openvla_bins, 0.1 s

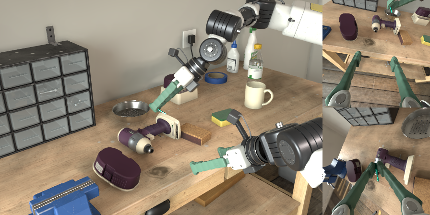R -18 -3 1107, -70 66 27, 32 -4 95, 5. L 129 139 915, -52 25 82, 77 -28 57, 90. Camera 623, -1 -90 -43

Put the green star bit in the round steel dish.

121 120 142 137 119 127 0 128 128 128 128 128 128 185
